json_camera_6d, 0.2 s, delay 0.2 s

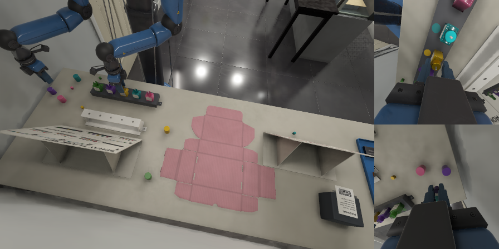R -700 -225 860, -5 44 89, -90 -40 14, 13. L -341 -193 893, -6 44 90, 2 90 -44, 31. Base. Camera 827, 6 -44 -90
{"right": {"position": [-0.700, -0.225, 0.860], "rotation": [-0.423, 0.801, -0.423, -0.904, -0.401, 0.145], "gripper": 0.013}, "left": {"position": [-0.341, -0.193, 0.893], "rotation": [0.998, 0.006, 0.063, 0.022, 0.898, -0.439], "gripper": 0.031}, "base": [0.000, 0.000, 0.000]}

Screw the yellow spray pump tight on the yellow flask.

{"right": {"position": [-0.700, -0.225, 0.860], "rotation": [-0.423, 0.801, -0.423, -0.904, -0.401, 0.145], "gripper": 0.007}, "left": {"position": [-0.341, -0.193, 0.893], "rotation": [0.998, 0.027, 0.052, -0.001, 0.898, -0.440], "gripper": 0.012}, "base": [0.000, 0.000, 0.000]}
